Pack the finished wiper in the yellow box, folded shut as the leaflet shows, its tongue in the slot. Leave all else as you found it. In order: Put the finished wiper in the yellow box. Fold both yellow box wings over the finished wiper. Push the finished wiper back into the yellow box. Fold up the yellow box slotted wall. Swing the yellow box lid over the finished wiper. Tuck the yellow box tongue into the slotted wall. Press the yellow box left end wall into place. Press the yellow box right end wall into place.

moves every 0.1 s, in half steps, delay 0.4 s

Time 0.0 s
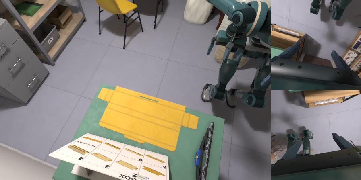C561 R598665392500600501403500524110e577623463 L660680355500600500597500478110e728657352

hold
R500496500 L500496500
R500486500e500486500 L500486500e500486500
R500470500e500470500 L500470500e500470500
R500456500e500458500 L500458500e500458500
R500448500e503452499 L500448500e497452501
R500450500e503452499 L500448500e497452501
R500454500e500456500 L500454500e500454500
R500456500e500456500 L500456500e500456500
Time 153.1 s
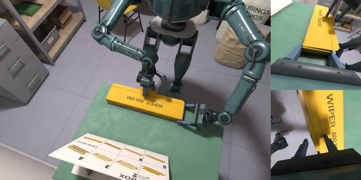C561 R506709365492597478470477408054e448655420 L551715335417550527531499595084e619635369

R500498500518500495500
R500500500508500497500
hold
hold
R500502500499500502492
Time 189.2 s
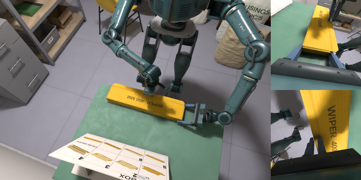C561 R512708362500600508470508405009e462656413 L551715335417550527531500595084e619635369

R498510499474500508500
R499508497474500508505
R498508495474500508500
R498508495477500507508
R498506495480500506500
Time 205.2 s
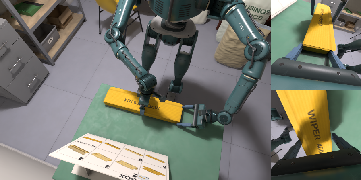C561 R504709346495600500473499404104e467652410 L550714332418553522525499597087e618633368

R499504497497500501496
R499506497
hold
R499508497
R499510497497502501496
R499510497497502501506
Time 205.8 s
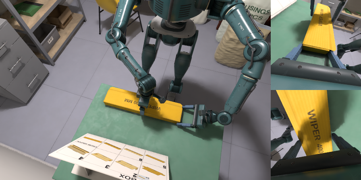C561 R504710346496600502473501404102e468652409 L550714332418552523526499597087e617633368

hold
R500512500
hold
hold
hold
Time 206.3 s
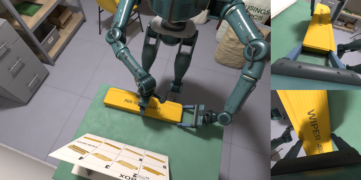C561 R504710346496600502473501404100e468652409 L550714332418552523526499597087e617633368

R499512497
R499514497497502501500
R499514497495502502500
R499514497495502502505
R499514497495502502500
R499514497495502502500
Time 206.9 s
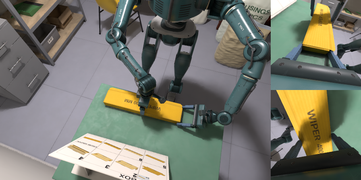C561 R504710346496600502473501404100e468652409 L550714332418552523526499597087e617633368

L499502502
R500500500500500500500 L500502500500500500500
hold
R501502498500500500500 L501500498
hold
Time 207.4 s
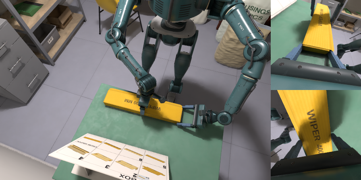C561 R504710345495600499473498404098e468652409 L550714332418552523526498597087e617633368

hold
L501500498500500500504
hold
L503500497
L505500498
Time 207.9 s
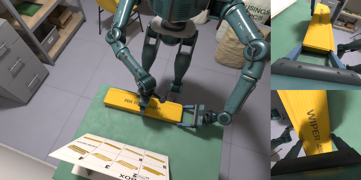C561 R504710345495600501473499404097e468652409 L550714332418552523526499597087e617633368

L508500497
L511500496
L512500497
L512500497
L511498496
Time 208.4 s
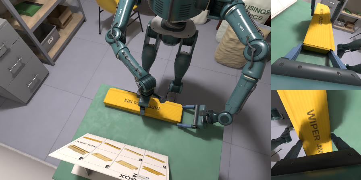C561 R504710345495600500473499404097e468652409 L550714331418552523526499597091e617633368

L511498496
L511498496
L508498497
hold
hold
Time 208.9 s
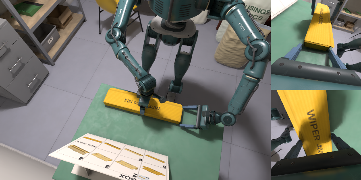C561 R504710345495600500473499404097e468652409 L554714330418552523526499597091e618633369

L500502500
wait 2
R498506499496500500500
R498506499495500502500
R498508499493500501500
R499508497493500501500
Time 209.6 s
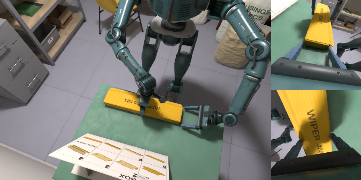C561 R504710345495600500473499404097e468652409 L555713330418552523526499597091e619633369

R499510497495500502500
R497510497494500504504
hold
R497510497
hold
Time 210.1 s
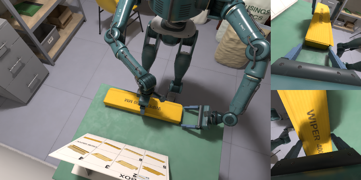C561 R504710345495600497473496404097e466652410 L555713330418552523526499597091e619633369

hold
hold
hold
R499510497497500503492
hold
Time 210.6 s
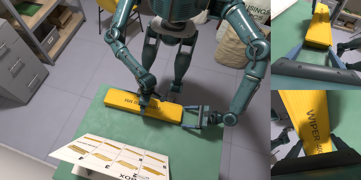C561 R504710345495600496474495404095e466652410 L555713330418552523526499597091e619633369

R497508497
hold
hold
hold
hold
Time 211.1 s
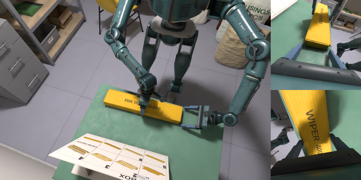C561 R504710345494600495474494404092e466653410 L555713330418552523526499597091e619633369

hold
R498506499500500500500
R498504499
R498504499503500499500
hold
R500502500
R500502500500500500500
hold
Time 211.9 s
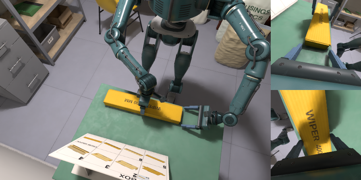C561 R504710345494600496474495404092e466652410 L555713330418552523526499597091e619633369

hold
R500502500
R500500500502500501500
hold
hold
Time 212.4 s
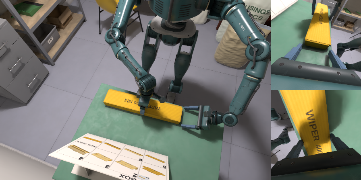C561 R504710345495600498474496404091e467652410 L555713330418552523526499597091e619633369

R501502498
R501502498498502499504
R499502497
hold
R499504497497500501504
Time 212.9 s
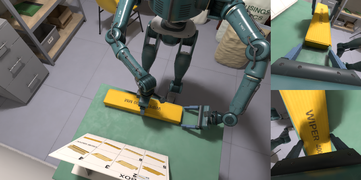C561 R504710345495600499474498404091e468652409 L555713330418552523526499597091e619633369

hold
hold
hold
hold
R499506497
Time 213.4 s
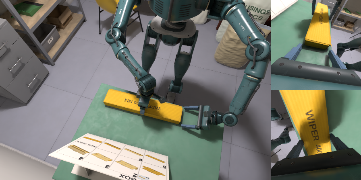C561 R504710345495600499473497404090e468652409 L555713330418552523526499597091e619633369

hold
R499508497
R500510500500500500508
R500512500
R500514500497500501514
R499514502
R499510502497500501495
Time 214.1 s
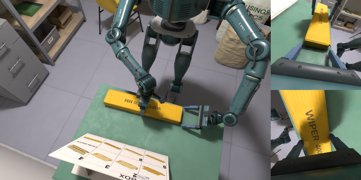C561 R504710344495600499473498404090e468652409 L555713330418552523526499597091e619633369

hold
R498506499
hold
hold
hold
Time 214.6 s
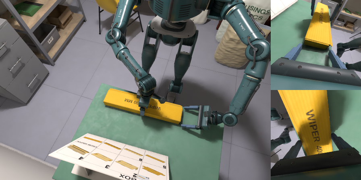C561 R504711345495600499474498404098e468653410 L555713330418552523526499597091e619633369

hold
hold
R498508499
R498508499499502502495
hold
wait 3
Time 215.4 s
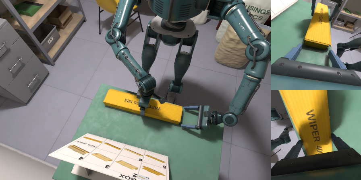C561 R504711345495600499474498404096e468653410 L555713330418552523526499597091e619633369

hold
R499506497497500501494
hold
R499504497
R500502500500500500500
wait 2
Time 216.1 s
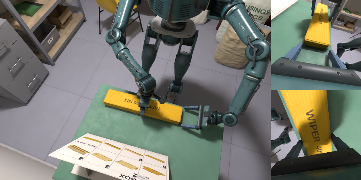C561 R504712345495600498473497404092e468653410 L555713330418552523526499597091e619633369

hold
hold
R499504497
R499504497500500500504
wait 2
R498504499
R499504497502500501504
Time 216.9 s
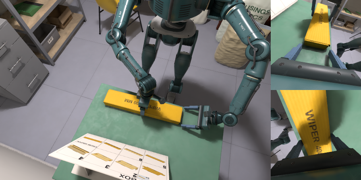C561 R504712344495600498473497404091e468653410 L555713330418552523526499597091e619633369

hold
R500504500501500498506
hold
hold
hold
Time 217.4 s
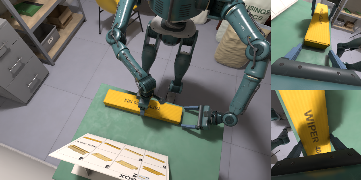C561 R504712344495600498473496404086e468653409 L555713330418552523526499597091e619633369

L499500497500500500460
L498500499500500500460
L496502498500500500460
L496502498500500500465
L495502497
hold
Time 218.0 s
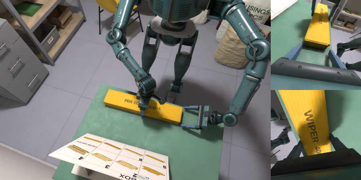C561 R504712344495600498473496404086e468653409 L555713330418552523526499597088e619633369

L494500499
L493500501
L490500502
L490502502
L490502502
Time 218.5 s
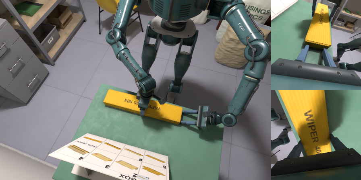C561 R504712344495600498473496404086e468653409 L554714330418552523526499597044e618634369

R500500500500500500500 L500500500
hold
hold
hold
hold
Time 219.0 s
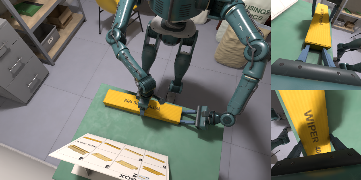C561 R504712344495600498473496404086e468653410 L552714330418553523526499597044e618634368

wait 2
L498502499
hold
L496500500
L495498502
hold
L494498504
L492498503
L490498502
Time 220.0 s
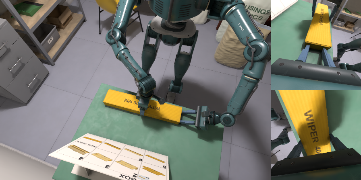C561 R504712344495600498473496404086e468653410 L552714330418552523526499597044e618634368

hold
L490498502
hold
hold
hold
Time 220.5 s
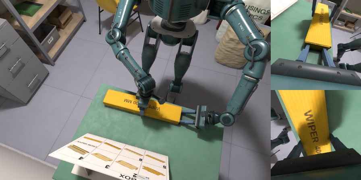C561 R503712344495600498474496404086e468653410 L552714330418553522526499597044e618633368

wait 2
L497498501
L502498501
L507498499
L512498497502500501516
L518498495
R500500500500500500518 L518498495500500500535
L518496495
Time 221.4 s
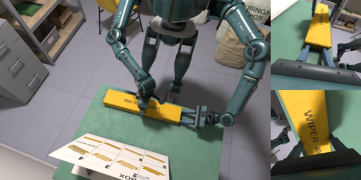C561 R503712344494600498474496404086e468653410 L552713330418553523526499597044e618633368

L515496496500500500528
L512494497
L508494497
L505496498
hold
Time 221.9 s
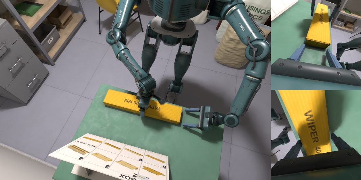C561 R504712344494600498474496404103e468653409 L556713329418552523526498597077e619633369

hold
hold
R498492499
R498484499
R498476499
R496474500
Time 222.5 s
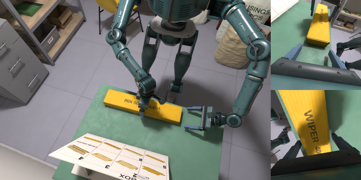C561 R504712344494600498474496404104e468653409 L558712328418552523526498597091e620633369

R486474502501500498500
R478478505
R467482509501500498500
R462486511501500498460 L500500500500500500460
R452488513501500498460 L500500500500500500460
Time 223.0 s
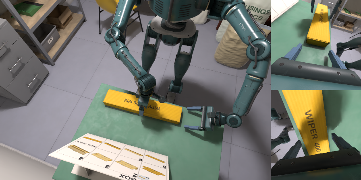C561 R503707344495600498474496404104e467651409 L558712328418552523526498597091e620633369

R445490514501500498460 L500500500500500500460
R440490514501500498460 L500500500500500500463
R435490516501500498460
R433494517501500498468
R432498519
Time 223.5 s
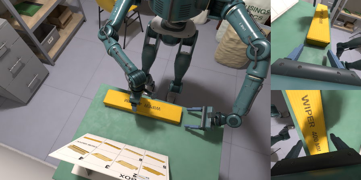C561 R493703346496600498473497404089e459650412 L558712328418552523526498597077e620633369

R429498520501500498500 L498500499
R426500521e454492534 L496502500
R426502521501500498500 L492502503
R429504520 L491502505
R432508519501500498500 L491500505
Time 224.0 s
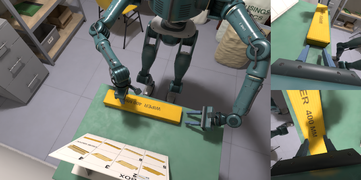C561 R475701351498600499473498404045e447650419 L558712328418552523526498597045e620633369

R435512516 L489500504
R440516514501500498500 L489500504
R447520515 L489500504
R457526513501500498500 L491500505
R467530509 L491502505
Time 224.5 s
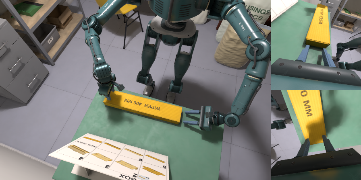C561 R457702356500600499474499404044e436649428 L556712329418552523526498597045e619633369

R480532504 L492502503
R492530503501500498500 L495502502
R497518501 L497500501
hold
hold
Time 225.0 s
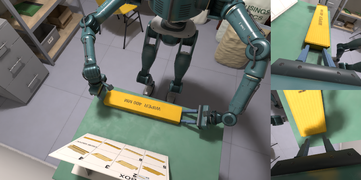C561 R445709359501600500474500404044e432651433 L553712330418552523526498597045e619632369

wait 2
R504500500
R509502500
R511502501
R511500501
R509500500
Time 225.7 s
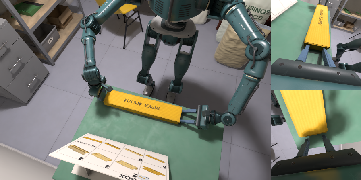C561 R444712360502600500474500404044e432652434 L553712330418552523526498597045e618632369

R507500499
R505500498
hold
R503500499
R504500500
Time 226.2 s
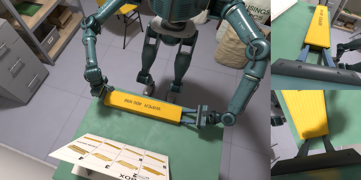C561 R447712360502600500474500404044e433653434 L553712330418552523526498597045e618632369

hold
R504500500
R505500498
R505500498500500500500
hold
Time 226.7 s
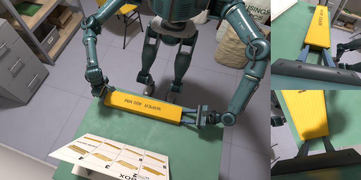C561 R448712359502600500473500404044e433653433 L553712330418552523526498597045e618632369

hold
hold
hold
hold
R490500502 L505500498499496502500
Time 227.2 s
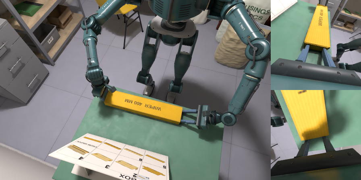C561 R448712359501600500473500404044e433653433 L553712330418552523526498597045e618632369

R480496506 L513498495500494504500
R469488510 L521494492500492504500
R467482514 L524492491500492504500
R467472514 L526488492500494504500
R467464514500500500540 L528486491502494505540
R471456515500500500540 L531482490500492504540
R475452517500500500540e479474517 L531480490500492504540
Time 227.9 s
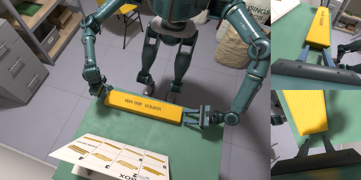C561 R444710360502600500473500404044e432652434 L556712329416550519522499598045e621632369

R479450517500500500540 L528478491500494504540
R484448517500500500540 L527476490500494504540
R489448515500500500535 L525474489500494504536
R490450513 L524474491502492505500
R494456513 L520476494502492505500
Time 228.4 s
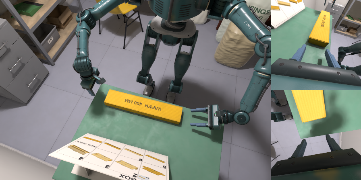C561 R436699365502600500474500404071e427647439 L564707327413547514516499599070e627631372

R495460511 L518478495500494504500
R496466509 L513480495500494504500
R497474507 L509482495500494504500
R500484504
R501494503 L501498498500498500500
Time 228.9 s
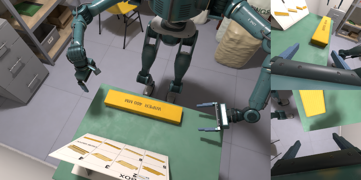C561 R433687368502600499473500404110e423642442 L570701325410543509509499600110e633628374

L500500500
hold
hold
hold
hold
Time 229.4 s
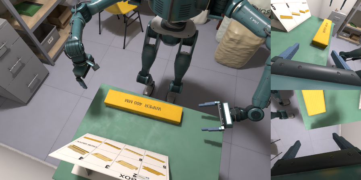C561 R433682370502600499473500404110e422640443 L571698324409541505506499600110e636627376

hold
hold
hold
hold
hold
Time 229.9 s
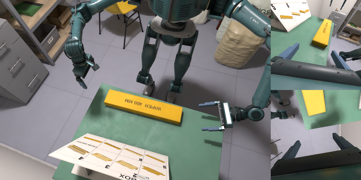C561 R433682370502600500473500404110e422640443 L571698324409541505506499600110e637626376

hold
hold
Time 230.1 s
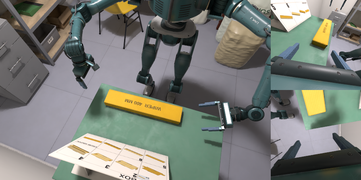C561 R433682370502600500473500404110e422640443 L571698324409541505506499600110e637626376

hold
hold
hold
hold
hold
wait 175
done
